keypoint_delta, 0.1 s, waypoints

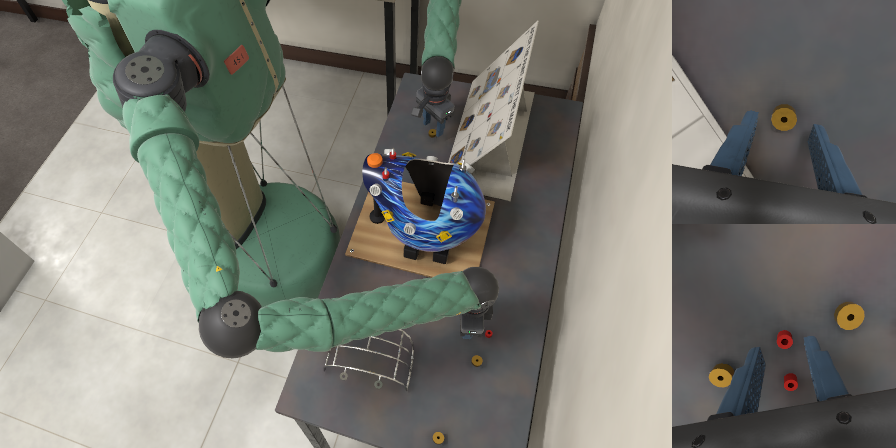R 185 1282 496, 0 100 0, 9 0 100, 38. L 163 1282 1120, 0 100 0, -57 0 82, 48. Base. Camera 2044, -8 85 53, 100 10 0

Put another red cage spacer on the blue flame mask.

R499504500501501500501501500 L501500501499501499499501499 B500500500
